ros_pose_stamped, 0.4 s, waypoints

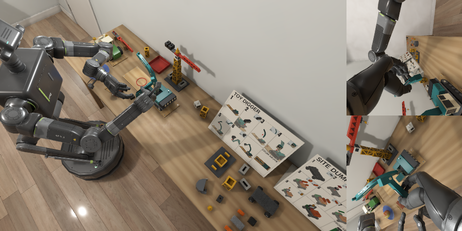R 567 7 258, -46 84 -28, 57 3 -82, 19, tips 16 31 124, 24 64 125, 6 64 125, -11 43 56, -22 41 51. L 485 -7 259, 81 14 -58, -27 95 -15, 40, tips 15 -19 124, 24 -74 126, 6 -74 125, -10 -40 66, -21 -39 59. Base. Camera 694 -662 1138, 2 49 -87, 100 -5 0
right_pose: {position: {x: 0.5675, y: 0.0069, z: 0.2578}, orientation: {x: -0.696, y: -0.396, z: -0.013, w: 0.598}}
right_gripper: {position: 0.0185}
right_thumb: {thumb_x: 0.0160, thumb_y: 0.0306, thumb_z: 0.1240}
right_index: {index_x: 0.0237, index_y: 0.0644, index_z: 0.1251}
right_middle: {middle_x: 0.0063, middle_y: 0.0637, middle_z: 0.1251}
right_ring: {ring_x: -0.0105, ring_y: 0.0431, ring_z: 0.0558}
right_little: {little_x: -0.0218, little_y: 0.0413, little_z: 0.0511}
left_pose: {position: {x: 0.4850, y: -0.0072, z: 0.2591}, orientation: {x: -0.155, y: 0.874, z: -0.004, w: 0.460}}
left_gripper: {position: 0.0400}
left_thumb: {thumb_x: 0.0151, thumb_y: -0.0193, thumb_z: 0.1245}
left_index: {index_x: 0.0236, index_y: -0.0742, index_z: 0.1255}
left_middle: {middle_x: 0.0063, middle_y: -0.0744, middle_z: 0.1251}
left_ring: {ring_x: -0.0100, ring_y: -0.0401, ring_z: 0.0662}
left_little: {little_x: -0.0210, little_y: -0.0394, little_z: 0.0595}
base: {forward: 0.0000, left: 0.0000, turn_left: 0.000}

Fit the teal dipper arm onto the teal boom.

right_pose: {position: {x: 0.5682, y: 0.0041, z: 0.2573}, orientation: {x: -0.695, y: -0.396, z: -0.013, w: 0.600}}
right_gripper: {position: 0.0033}
right_thumb: {thumb_x: 0.0166, thumb_y: 0.0444, thumb_z: 0.1199}
right_index: {index_x: 0.0224, index_y: 0.0583, index_z: 0.1237}
right_middle: {middle_x: 0.0061, middle_y: 0.0560, middle_z: 0.1221}
right_ring: {ring_x: -0.0102, ring_y: 0.0426, ring_z: 0.0558}
right_little: {little_x: -0.0214, little_y: 0.0413, little_z: 0.0511}
left_pose: {position: {x: 0.4866, y: -0.0101, z: 0.2588}, orientation: {x: -0.153, y: 0.873, z: 0.000, w: 0.464}}
left_gripper: {position: 0.0401}
left_thumb: {thumb_x: 0.0152, thumb_y: -0.0188, thumb_z: 0.1246}
left_index: {index_x: 0.0235, index_y: -0.0736, index_z: 0.1258}
left_middle: {middle_x: 0.0063, middle_y: -0.0746, middle_z: 0.1251}
left_ring: {ring_x: -0.0101, ring_y: -0.0395, ring_z: 0.0661}
left_little: {little_x: -0.0207, little_y: -0.0394, little_z: 0.0596}
base: {forward: 0.0278, left: -0.0633, turn_left: 0.120}
